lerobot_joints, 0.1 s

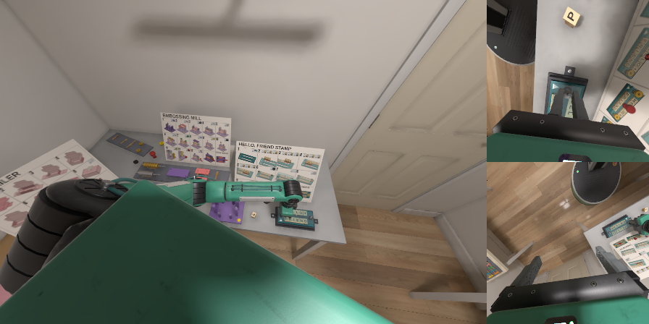R joints 48 77 -24 127 -83 114 -134, 406 -412 494, 0 0 -100, 0 100 0, 110. L joints 32 16 -66 92 35 -92 -6, 469 15 62, 1 0 -100, 93 36 0, 17. Torso joints 841. Base. Head 29 52. Camera 121 34 825, 54 30 -78, 48 -88 0
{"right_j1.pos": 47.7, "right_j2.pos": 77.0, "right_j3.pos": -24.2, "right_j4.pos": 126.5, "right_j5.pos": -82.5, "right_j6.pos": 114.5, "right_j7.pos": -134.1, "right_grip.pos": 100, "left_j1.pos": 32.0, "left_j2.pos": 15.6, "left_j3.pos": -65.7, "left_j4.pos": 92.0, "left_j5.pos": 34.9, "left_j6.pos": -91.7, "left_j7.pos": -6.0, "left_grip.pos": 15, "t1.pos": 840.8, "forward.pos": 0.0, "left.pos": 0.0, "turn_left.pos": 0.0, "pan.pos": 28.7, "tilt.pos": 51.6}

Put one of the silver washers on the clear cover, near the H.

{"right_j1.pos": 47.7, "right_j2.pos": 77.0, "right_j3.pos": -24.2, "right_j4.pos": 126.5, "right_j5.pos": -82.5, "right_j6.pos": 114.5, "right_j7.pos": -134.1, "right_grip.pos": 100, "left_j1.pos": 31.9, "left_j2.pos": 15.7, "left_j3.pos": -65.8, "left_j4.pos": 92.1, "left_j5.pos": 34.9, "left_j6.pos": -91.6, "left_j7.pos": -6.0, "left_grip.pos": 0, "t1.pos": 840.8, "forward.pos": -0.1, "left.pos": -0.2, "turn_left.pos": 0.0, "pan.pos": 28.7, "tilt.pos": 51.6}
